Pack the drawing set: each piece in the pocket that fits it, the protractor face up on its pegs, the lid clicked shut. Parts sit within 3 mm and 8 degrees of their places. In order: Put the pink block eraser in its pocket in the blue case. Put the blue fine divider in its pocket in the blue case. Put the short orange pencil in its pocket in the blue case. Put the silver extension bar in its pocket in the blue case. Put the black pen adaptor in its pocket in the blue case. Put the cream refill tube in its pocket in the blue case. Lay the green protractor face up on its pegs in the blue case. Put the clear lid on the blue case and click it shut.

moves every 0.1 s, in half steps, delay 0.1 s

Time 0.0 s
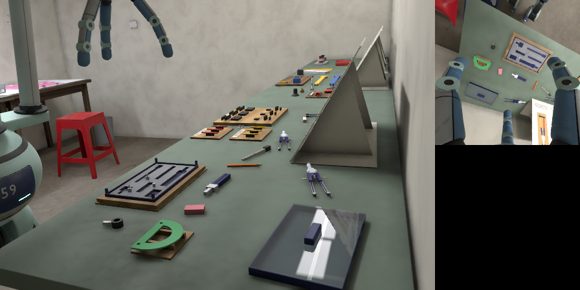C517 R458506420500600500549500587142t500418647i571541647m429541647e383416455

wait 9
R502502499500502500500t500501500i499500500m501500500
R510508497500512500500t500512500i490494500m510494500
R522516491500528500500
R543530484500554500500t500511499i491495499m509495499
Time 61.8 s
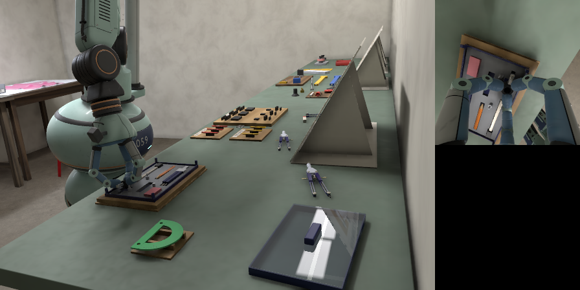C517 R447574437515597480419524554015t500484631i514507632m486507632e439439493

R496504501
R497502503
R499502503501500504500
R499502503502500508500
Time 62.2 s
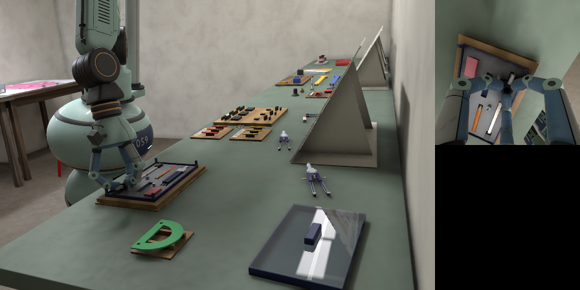C517 R447575437515597480419524554015t500484632i513507631m486505632e439439492

R501502502
hold
Ri495496497m506499497
hold
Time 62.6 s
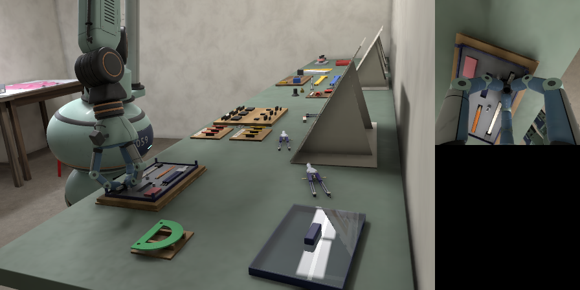C517 R447575437512597481419520555015t500484632i513507631m486505632e440439492

R499502503500498500500
R499502503500494500500
R499502503500490500500
R498502501500492500500
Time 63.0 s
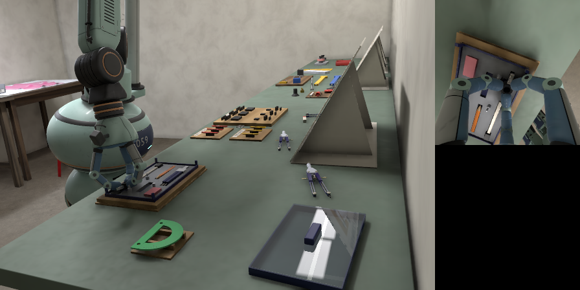C517 R447575437512598481418520553015t500483632i514506632m487505631e440439492

hold
hold
R498500501500498500500t500503499i497498498m503501499
Rt500501500i499500500m501500500
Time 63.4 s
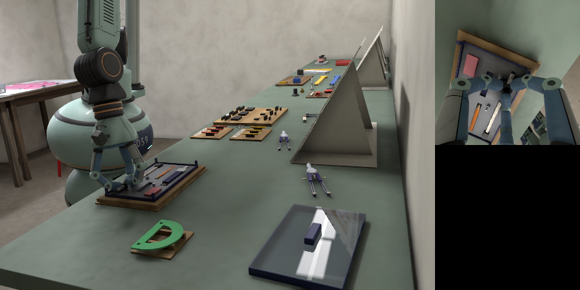C517 R447575437512598482416520551015t500483632i514506632m486504631e439440492

R497500503t500498500i502501500m498501500
Rt500496500i504502500m496502500
R499498503t500497499m497503500
R501494502
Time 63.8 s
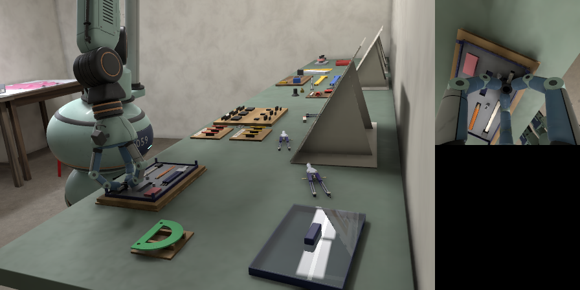C517 R447575437513598482416520550020t500480632i516507632m485504631e439439492

R504484499511498507500m498503501
R503476497523500514500m498503501
R499472496524500517500i501501501m499503501
R499472498520500517500t500500501i501502501m499503501
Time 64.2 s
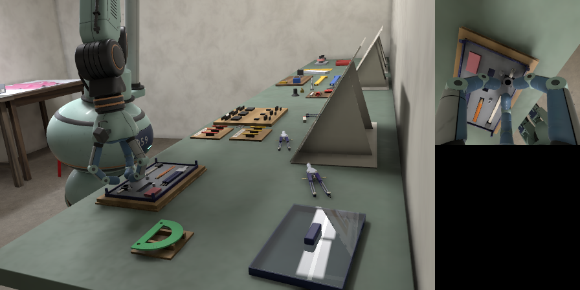C517 R447571437507600493415510552024t500479632i518508632m482507632e440439493

R499480498512500511500
hold
Ri500501500m500501500
hold
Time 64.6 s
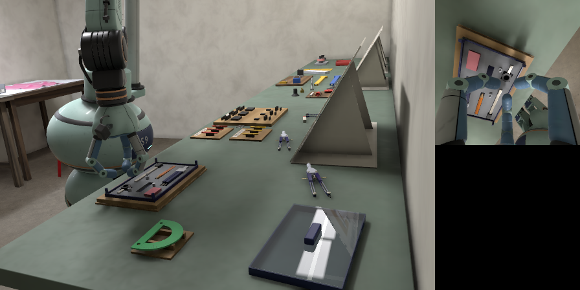C517 R447568437500600500415500552026t500479633i518510633m482510632e441439493

R500498500t500499500i501501500m499502500
R501484502m499501500
R503466501500496500500
R514452512500480500500
R527448525500462500500
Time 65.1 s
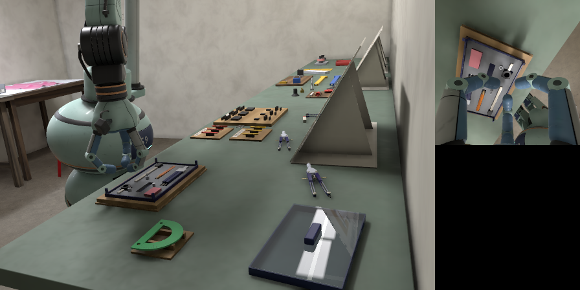C517 R447565438500600500414500551028t500478633i519511633m481511632e441437495

R543460543500438500500
R555478560502418499500
R560492569503408501500
R563498572500402500500
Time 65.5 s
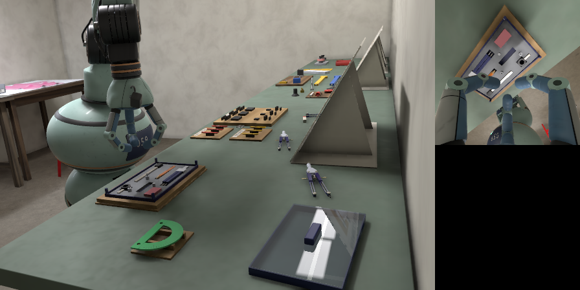C517 R456556446500600500401500510028t500478633i519511633m481511632e443431505

R565500572500400500500
R564500570502400499500
R566502569502402499500
R565502572502402499500
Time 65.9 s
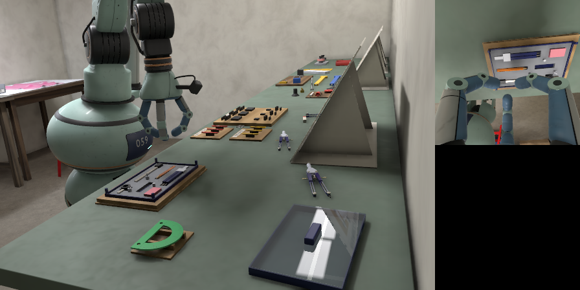C517 R469556462500600500420499440028t500478633i519511633m481511632e449427514

R564502574502400499500
R563500572502400499500
R561502571502402499500
R558504570502402499500
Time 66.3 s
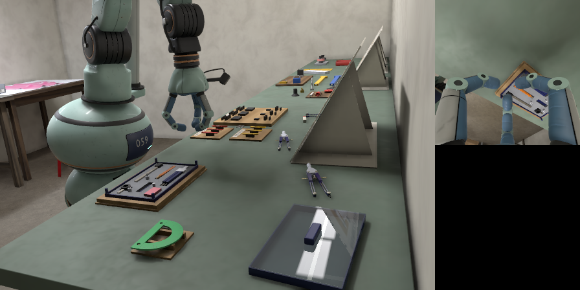C517 R483556477499600500482500402028t500478633i519511633m481511632e453425521

R560502569502402499500
R562498568502404499500
R562498570502402499500
R562500570502402499500
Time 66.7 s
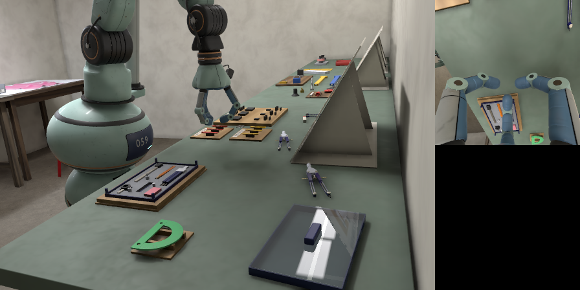C517 R497557492499600500553500415028t500478633i519511633m481511632e458425528

R562500570502402499500
R563498572502402499500
R561498573502402499500
R561498573502400499500
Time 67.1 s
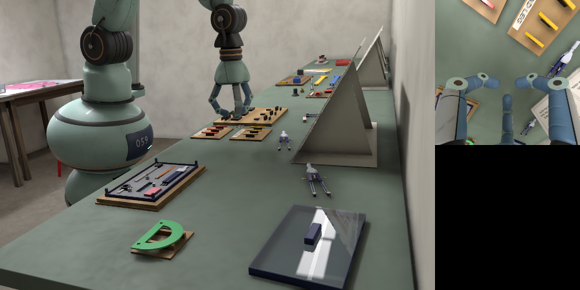C517 R510556507499600499597501474028t500478633i519511633m481511632e463426534

R559500573502400499500
R557500574502402499500
R558502576502402499500
R557502574502402499500
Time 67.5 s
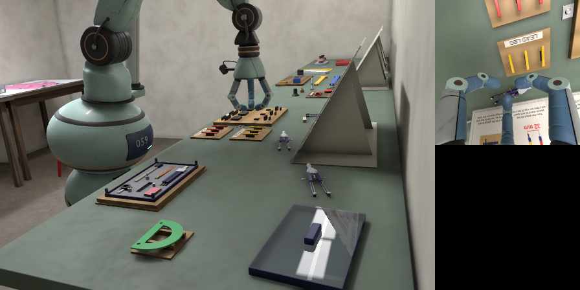C517 R524556523499600499588501547028t500478633i519511633m481511632e469428539

R560502575502402499500
R558500576501402497500
R559498578501400497500
R556496577502400499500
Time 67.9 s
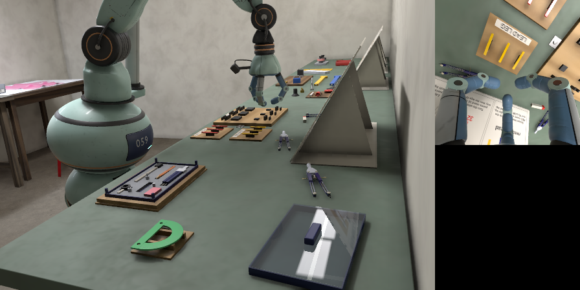C517 R537556540500600499534501594028t500478633i519511633m481511632e476432545

R557498574500402500500
R561498571500402500500
R569500564502400499500
R577500555502400499500
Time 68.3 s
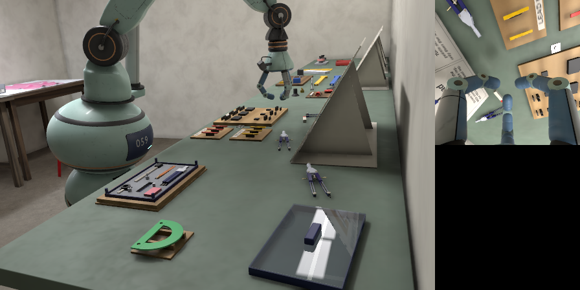C517 R549556556500600499461501592028t500478633i519511633m481511632e483438552

R577502544502406499500
R575506537501412497500
R563524526501430497500
R543542516499450498500
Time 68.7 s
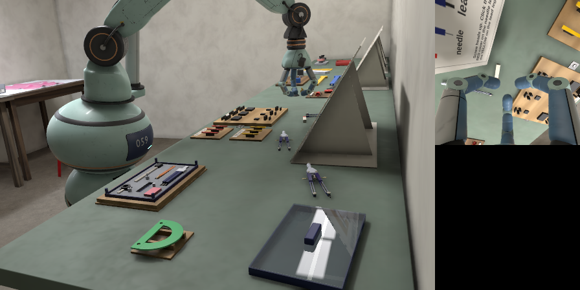C517 R566556566500600500410500544028t500478633i519511633m481511632e492449558

R521546508499472498500
R506536504
R498520501
hold
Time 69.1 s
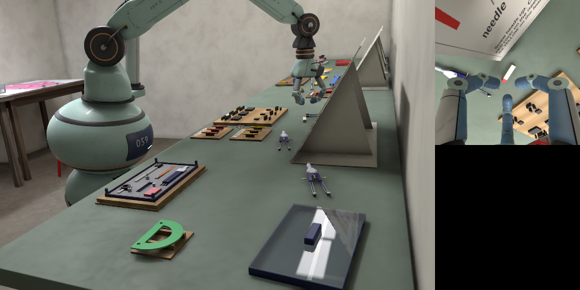C517 R572565569500600500402500521028t500478633i519511633m481511632e498457559

hold
hold
R494520502
R489542504501498502500
